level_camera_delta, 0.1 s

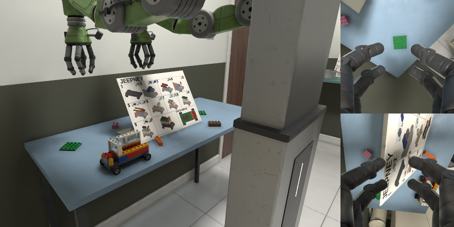R -127 97 1006, 1 100 0, 82 0 -58, 31, tips 18 -23 146, 18 23 147, -18 23 147, -18 -23 147. L -326 98 815, 0 100 0, -16 0 -99, 36, tips 18 26 146, 18 -26 147, -18 -25 147, -18 26 147. Base. Camera 413, 0 31 95, 100 0 0

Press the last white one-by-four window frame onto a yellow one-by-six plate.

R500500500500500500501t500501500i500500500m500500500r500500500 L500500500500500500501t500500500i500499500m500500500r500500500 B500499500
